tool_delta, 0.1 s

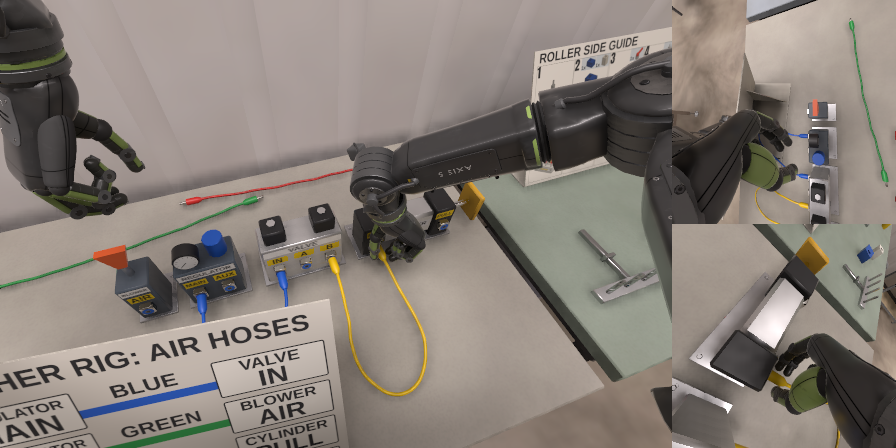R 93 545 344, -27 95 -15, 91 31 26, 22, tips 15 29 124, 24 65 125, 7 65 125, -10 41 62, -22 40 56. L -246 272 272, 29 89 36, 53 -46 71, 26, tips 15 -26 124, 24 -67 125, 6 -67 125, -10 -40 66, -21 -39 59. Base. Camera 600, 0 80 61, 100 0 0

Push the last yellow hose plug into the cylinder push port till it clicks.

R493500501500500500506t501497500i500502501m500502501r500500501l500500502 L499499499500500500501t500500500i500499501m500500500r500500500l500500500
